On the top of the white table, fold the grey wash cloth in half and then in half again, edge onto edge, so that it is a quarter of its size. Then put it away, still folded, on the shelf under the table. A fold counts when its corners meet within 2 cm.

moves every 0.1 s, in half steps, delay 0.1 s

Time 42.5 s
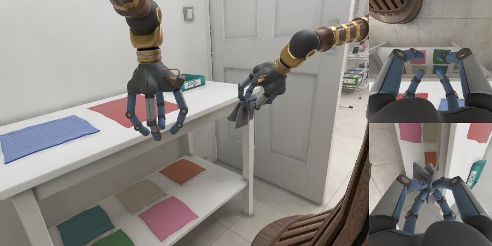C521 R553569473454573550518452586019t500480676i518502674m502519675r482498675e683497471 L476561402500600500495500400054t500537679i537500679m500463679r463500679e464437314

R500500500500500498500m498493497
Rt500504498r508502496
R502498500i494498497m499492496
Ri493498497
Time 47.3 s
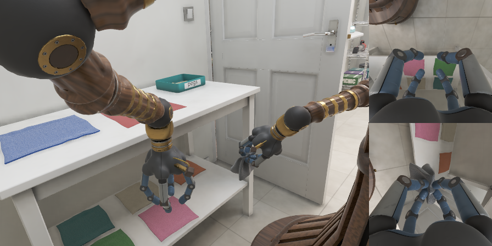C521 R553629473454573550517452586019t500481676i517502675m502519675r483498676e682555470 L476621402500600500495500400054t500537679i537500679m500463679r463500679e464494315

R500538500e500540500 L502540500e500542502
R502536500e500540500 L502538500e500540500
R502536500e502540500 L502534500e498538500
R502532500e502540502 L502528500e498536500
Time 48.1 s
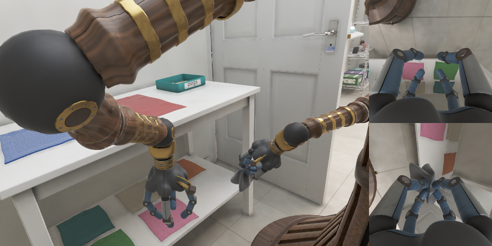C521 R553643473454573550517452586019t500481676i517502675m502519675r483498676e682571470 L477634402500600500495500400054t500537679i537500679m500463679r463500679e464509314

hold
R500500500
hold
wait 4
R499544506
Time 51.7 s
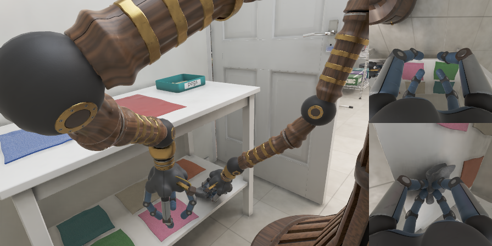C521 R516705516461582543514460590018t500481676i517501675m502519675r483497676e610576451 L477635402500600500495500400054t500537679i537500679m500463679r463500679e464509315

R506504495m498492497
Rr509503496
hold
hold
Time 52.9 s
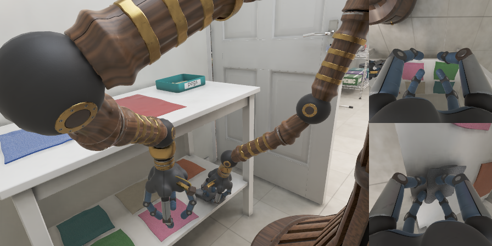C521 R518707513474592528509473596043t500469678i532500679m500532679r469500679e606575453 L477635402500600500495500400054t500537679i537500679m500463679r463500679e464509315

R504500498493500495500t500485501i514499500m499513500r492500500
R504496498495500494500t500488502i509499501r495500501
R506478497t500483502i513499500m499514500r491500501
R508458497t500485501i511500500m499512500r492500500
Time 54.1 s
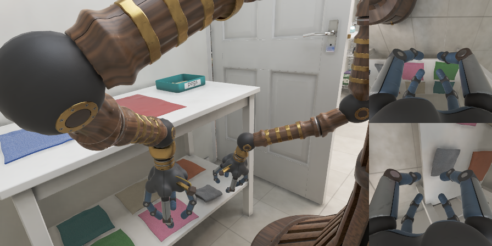C521 R538681505473591530509471595072t500454679i546500679m500546679r454500679e649580459 L477635402500600500495500400054t500537679i537500679m500463679r463500679e464509314

R565444473507500507500
R535470486502500504500
hold
hold
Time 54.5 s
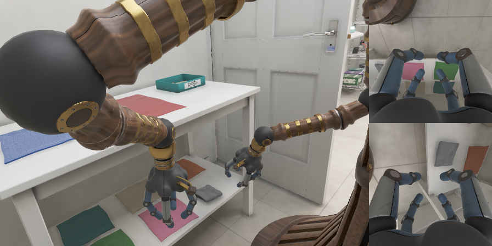C521 R549672500469589533510468594072t500454679i546500679m500546679r454500679e669576465 L477634402500600500495500400054t500537679i537500679m500463679r463500679e464509314

hold
hold
hold
R500498502
hold
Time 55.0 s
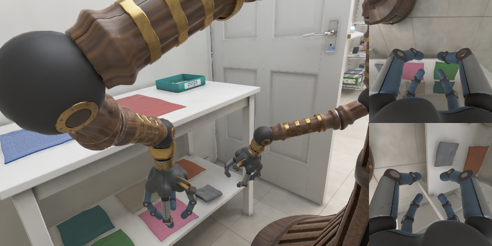C521 R549672500469589533510468594072t500454679i546500679m500546679r454500679e669576465 L477635402500600500495500400054t500537679i537500679m500463679r463500679e464510315

R500498502
hold
hold
hold
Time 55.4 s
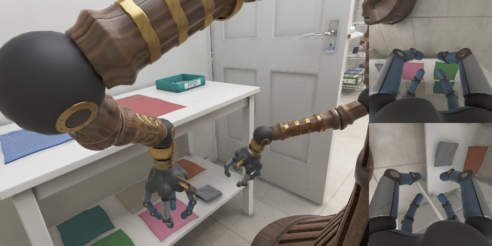C521 R549671500469589533510468594072t500454679i546500679m500546679r454500679e668577465 L477635402500600500495500400054t500537679i537500679m500463679r463500679e464510314

R502500500
hold
hold
hold
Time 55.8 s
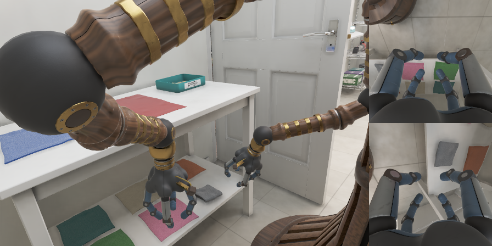C521 R549672500469589533510468594072t500454679i546500679m500546679r454500679e668577465 L477635402500600500495500400054t500537679i537500679m500463679r463500679e464510314

done
